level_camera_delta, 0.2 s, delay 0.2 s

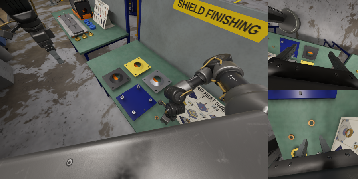R 213 680 181, 0 100 0, 64 0 76, 40. L -388 310 398, 0 100 0, -64 0 76, 110. Base. Head -10 58. Camera 773, 0 85 53, 100 0 0

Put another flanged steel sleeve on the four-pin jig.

R580508444 L500500500 B500500500
